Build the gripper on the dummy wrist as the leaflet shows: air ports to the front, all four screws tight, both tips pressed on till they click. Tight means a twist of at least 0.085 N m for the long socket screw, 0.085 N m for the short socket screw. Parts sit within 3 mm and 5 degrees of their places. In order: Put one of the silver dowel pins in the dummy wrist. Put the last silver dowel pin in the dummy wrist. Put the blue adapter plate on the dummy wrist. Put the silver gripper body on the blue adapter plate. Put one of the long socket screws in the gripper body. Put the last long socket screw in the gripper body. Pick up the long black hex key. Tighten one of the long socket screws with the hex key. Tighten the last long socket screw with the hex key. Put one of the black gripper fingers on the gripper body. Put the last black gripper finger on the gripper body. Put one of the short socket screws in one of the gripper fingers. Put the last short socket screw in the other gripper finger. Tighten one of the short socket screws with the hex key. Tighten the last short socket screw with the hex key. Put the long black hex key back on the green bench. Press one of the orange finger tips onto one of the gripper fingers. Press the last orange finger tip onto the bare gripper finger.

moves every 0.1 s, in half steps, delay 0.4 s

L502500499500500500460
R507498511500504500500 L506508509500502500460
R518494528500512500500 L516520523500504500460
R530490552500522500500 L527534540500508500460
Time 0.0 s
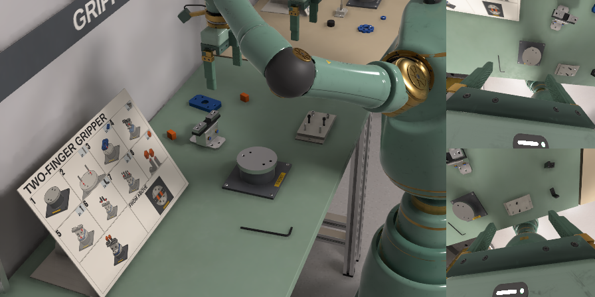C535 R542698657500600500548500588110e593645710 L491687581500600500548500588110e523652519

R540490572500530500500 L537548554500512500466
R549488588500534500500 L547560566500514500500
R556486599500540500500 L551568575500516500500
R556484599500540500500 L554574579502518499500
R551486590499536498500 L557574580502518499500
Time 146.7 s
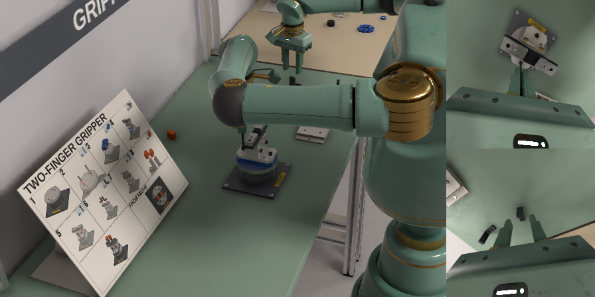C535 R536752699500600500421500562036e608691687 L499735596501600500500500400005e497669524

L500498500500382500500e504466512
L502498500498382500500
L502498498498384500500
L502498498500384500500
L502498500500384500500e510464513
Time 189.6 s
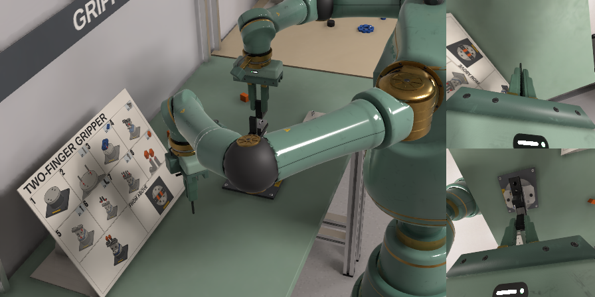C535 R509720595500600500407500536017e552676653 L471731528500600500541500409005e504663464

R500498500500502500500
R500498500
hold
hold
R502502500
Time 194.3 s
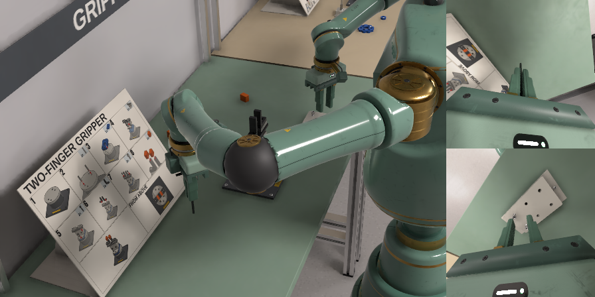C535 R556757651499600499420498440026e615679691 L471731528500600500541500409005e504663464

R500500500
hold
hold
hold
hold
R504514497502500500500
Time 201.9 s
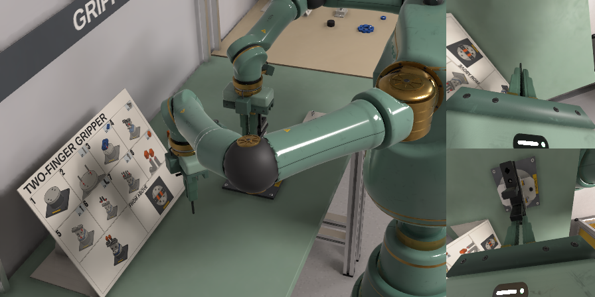C535 R503729580499600499593500463009e545662640 L471731528500600500541500409005e504663464

R502480500
R502458500
R500434500
R503418504500500500510
R516418524
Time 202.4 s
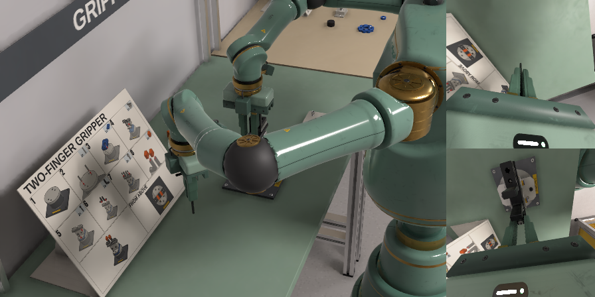C535 R503729580499600499593500463016e545662640 L471731528500600500541500409005e504663464

R530436548e526468553
R543486570
R551534583
R552558589
R552564587
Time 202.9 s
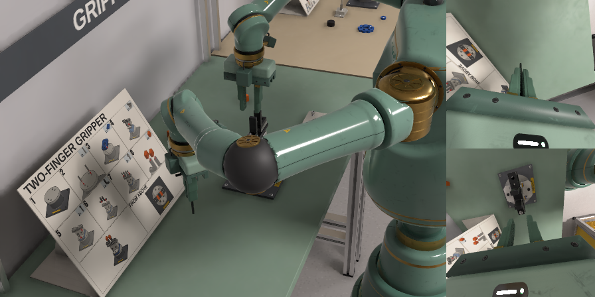C535 R505710583499600499593501463026e547651643 L471731528500600501541501409005e504663464

R554566587
R554562587
R554562587
R554562587
R552562585
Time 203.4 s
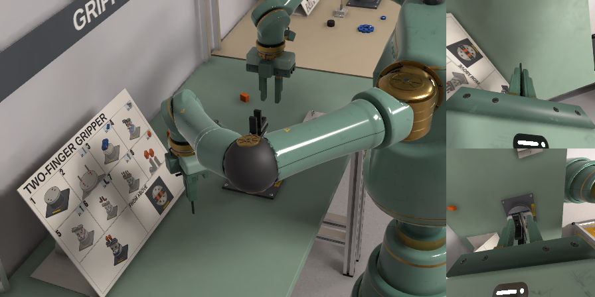C535 R519721606499600499593501463026e559655664 L471731528500600500541500409005e504663464

R552562585
R552562585
R551558583
R546554576
R541548567
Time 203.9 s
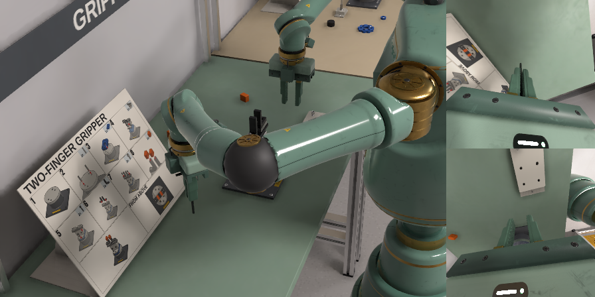C535 R533738630499600499593501463026e579663681 L471731528500600500541500409005e504663464

R535538555
R527530544
R519522531
R513514520500502500500
R505506509
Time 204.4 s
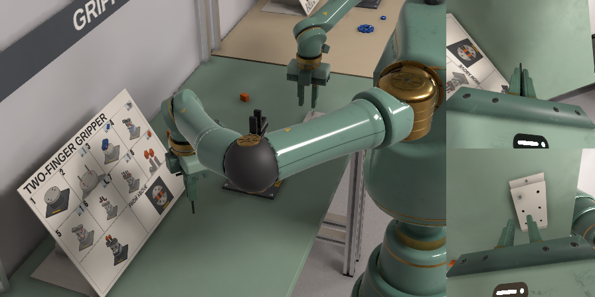C535 R545753650499600499593500463026e599669690 L471731528500600500541500409005e504663464

hold
R500500500
hold
hold
R502516502502500500500
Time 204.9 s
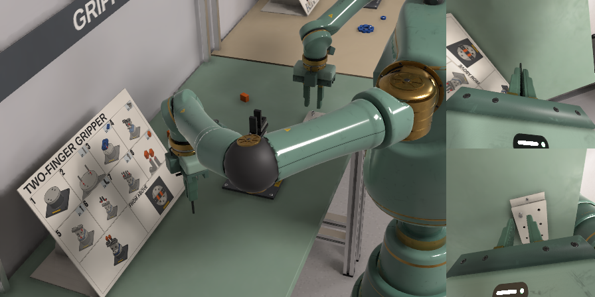C535 R548758657499600499593501462026e606671691 L471731528500600500541500409005e504663464

R502530502502498498500
R502532502
R500524500
R502512500
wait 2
R500500500500500500474
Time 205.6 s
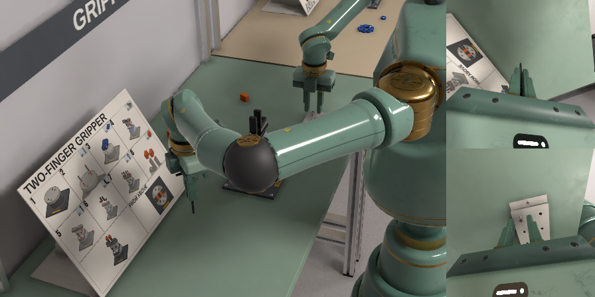C535 R549763657500600500593500463026e604673690 L471731528500600500541500409005e504663464

hold
hold
R500498500
hold
hold
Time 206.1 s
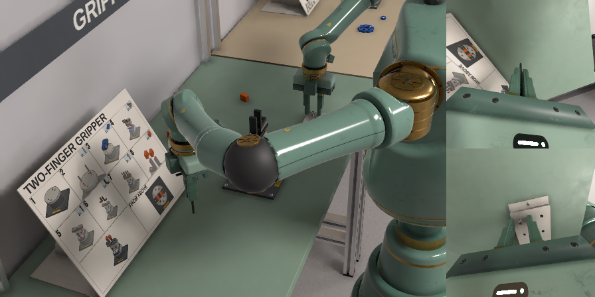C535 R549765657500600500593500463017e603674690 L471731528500600500541500409005e504663464

hold
R500480500
R497458496
R488444478
R475442457
R458442436
R447442421
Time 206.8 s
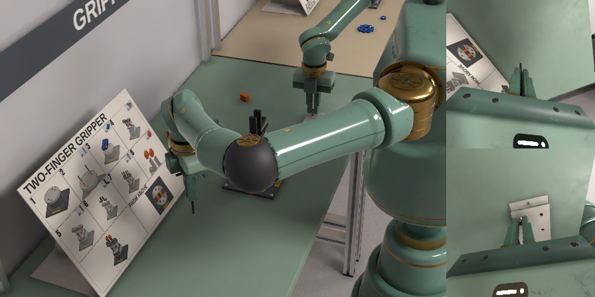C535 R548762657500600500593500463009e604673690 L471731528500600500541500409005e504663464

R444444414
R444446412
R442446412e412474455
R444444412
R444444414
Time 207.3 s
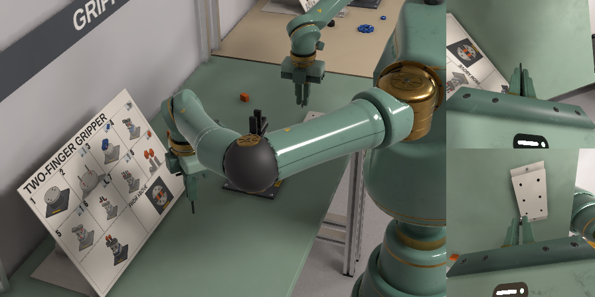C535 R539746642500600500593500463009e593668688 L471731528500600500541500409005e504663464

R444446416
R449454423
R457460432
R465470443
R471482454500500502500
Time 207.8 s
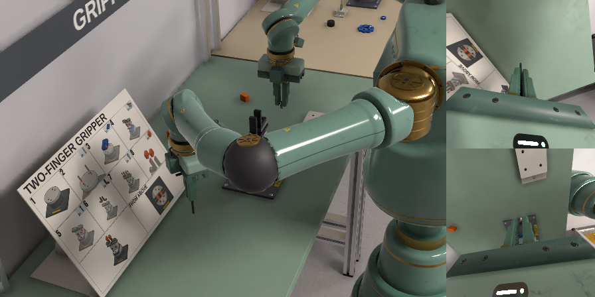C535 R523731618501600500593499463009e570661675 L471731528500600500541500409005e504663464

R481498471
R490510485
R497510494
hold
hold
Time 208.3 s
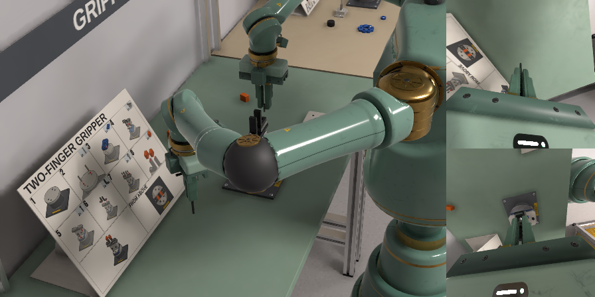C535 R513723602501600500593500463009e556657661 L471731528500600500541500409005e504663464

hold
hold
R500502500
R498506498500500498500
R498508498
R500506500
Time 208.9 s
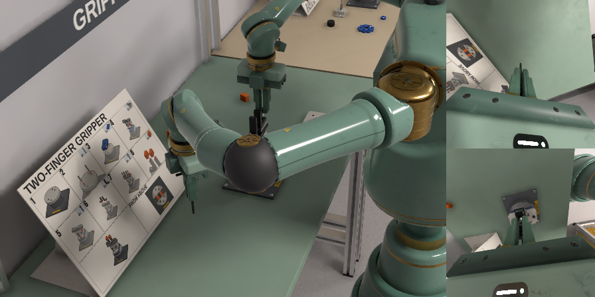C535 R512725600500600500593500463009e554658659 L471731528500600500541500409005e504663464

R500504500
R502504500
R502504500
R500504500
R500506502
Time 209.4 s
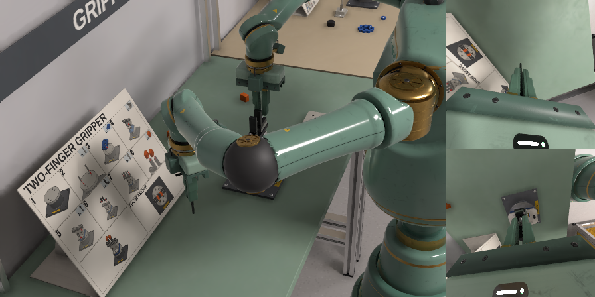C535 R511726600501600500593499463009e554659658 L471731528500600500541500409005e504663464

R502508500
R502510500
R500508500
R500506500
hold
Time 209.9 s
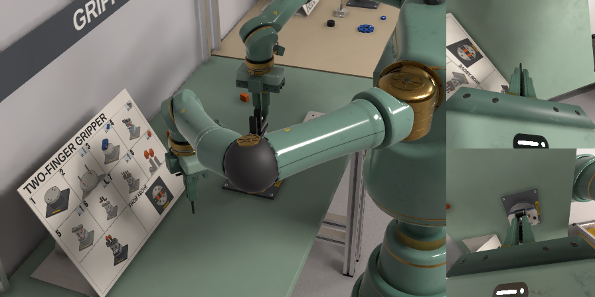C535 R511728600501600500593499463009e554660658 L471731528500600500541500409005e504663464

hold
hold
hold
R502498500500500500515 L508494513500484500500
R502494500500500500507 L516490528500466500500
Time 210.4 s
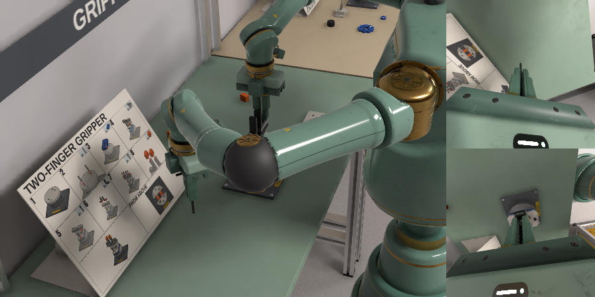C535 R511730600501600500593499463009e554661658 L471731528500600500541500409005e504663464

R502476500 L527486542500448500500
R503460506 L535482555500434500500
R516464538 L538478565500420500500
R532476574 L542476572500412500500
R544490600 L544476576502410500500e481462560
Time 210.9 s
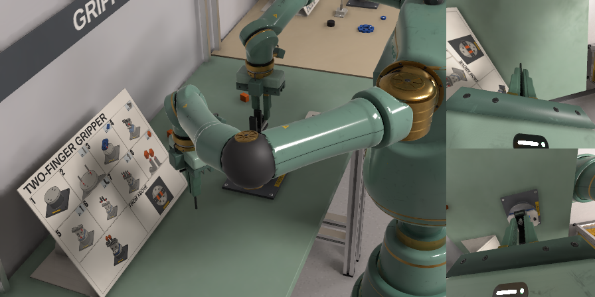C535 R511729600501600500593499463016e554661658 L473730532500600500557500418005e503662466

R550498612 L546476574502410500500e485454561
R550502616500500500500 L544476572502408500500
R550502614 L544474572502408500500
R547504606 L544476572502410498500
R541504595 L544476572502410498500
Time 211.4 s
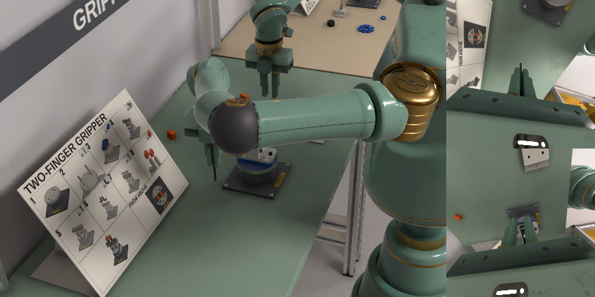C535 R518722618501600500593499463016e564656670 L484724550499600500598501482005e498654479

R535504580 L541478567500416500500
R528502564 L536480559500426500500
R521502545 L530482550502438500500
R513500528 L524486539502450500500
R506498513 L516490526502464500500
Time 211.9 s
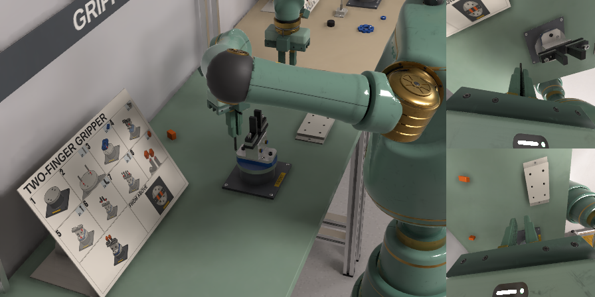C535 R530723646500600499593500463016e588655686 L496718570500600500578500563005e497641499

L511494517502478500500
L505496507500490500500
L502498502500496500500
hold
hold
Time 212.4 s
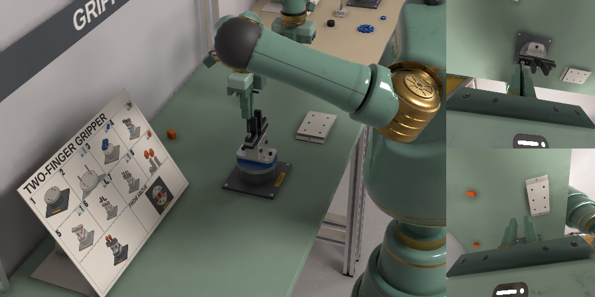C535 R534723655500600500593500463016e598656689 L503714581500600500540500592005e501633513

hold
L502506500500500498500
R500500500 L502512502
L502512502
L500510500
L500508498500504500500
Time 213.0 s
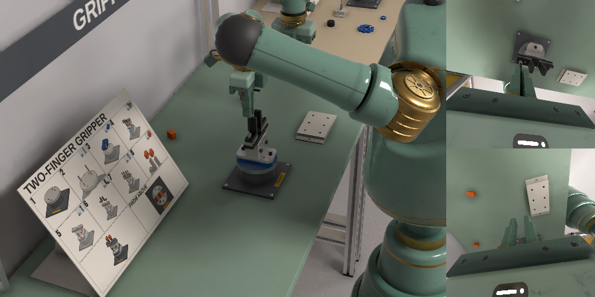C535 R534723655500600500593500463016e598656689 L503714581500600500537500593005e501632514

L500506498500510500500
L500506498500532500500
L500508498500556500500
L500508498500584500500
L500508498500606500500
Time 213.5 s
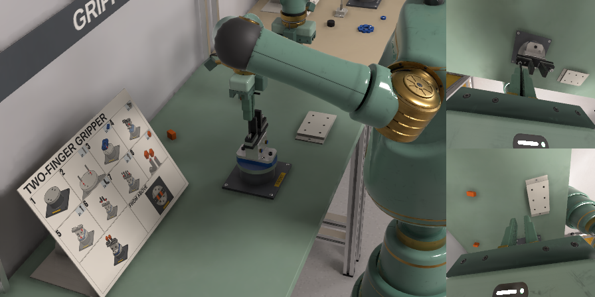C535 R534723655500600500593500463016e598656689 L503716582501600500539500592005e501634515

L500508500500616500500
L500508500500618500500
L498508500502620500500
L498508500502620500500
L500506500502618500500
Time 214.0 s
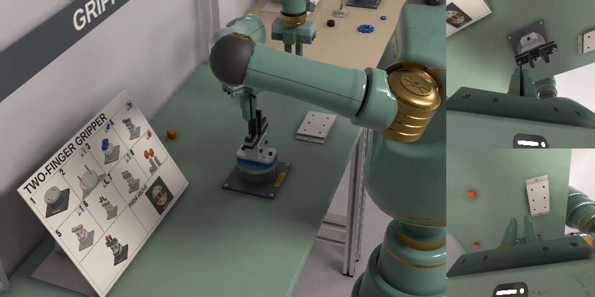C535 R534723655500600500593500463016e598656689 L504716582501600500590499544005e498641512

L502504502502618500500
L502502502502618500500
L502500500502618500500
L500500500502618500500
L500500502502618500500
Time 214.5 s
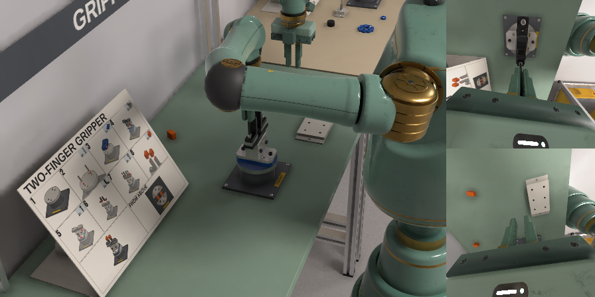C535 R534723655500600500593500463016e598656689 L503717582501600500579499438005e495652510

L502500502502618500500
L502500500502618500500
L500500500502618500500
L500500500502618500500
L500500502502616500500
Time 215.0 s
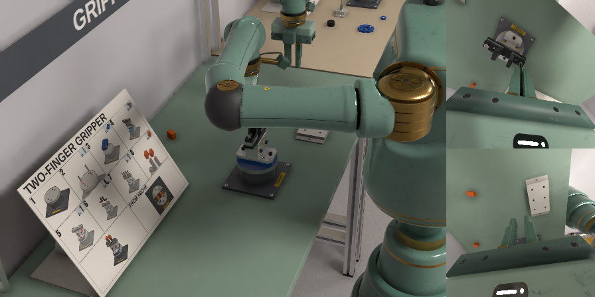C535 R534723655500600500593500463016e598656689 L503717582501600500479500402005e494663510

L500500502502608500500
L500496500502564500500
L500490500502512502500
L500488500500470502500
L502492500500442500500
